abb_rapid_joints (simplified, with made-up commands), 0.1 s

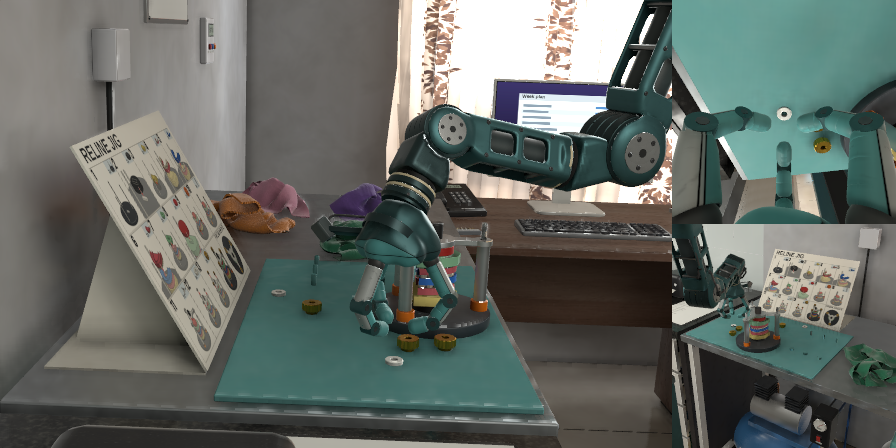R joints -20 12 89 21 -67 148, 473 181 49, 0 0 -100, -64 -77 0, 33, tips 0 -25 136, 21 12 136, -22 12 136. Torso joints 844. Base. Camera 530 1129 400, 2 -97 -23, -100 -3 3
MoveAbsJ [-20.0,12.3,89.3,20.6,-67.2,147.6], v10, fine, tool0;
g_MoveTo 33.1;
Set_thumb [0.0,-24.8,136.0];
Set_index [21.5,12.4,136.1];
Set_middle [-21.6,12.4,136.4];
Set_torso [843.5];
Set_base [0.0,0.0,0.0];

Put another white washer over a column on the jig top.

MoveAbsJ [-19.9,12.1,89.2,20.9,-66.7,147.3], v20, fine, tool0;
g_MoveTo 33.0;
Set_thumb [0.0,-24.7,136.0];
Set_index [21.5,12.5,136.1];
Set_middle [-21.6,12.8,136.5];
Set_base [-0.1,0.0,0.0];
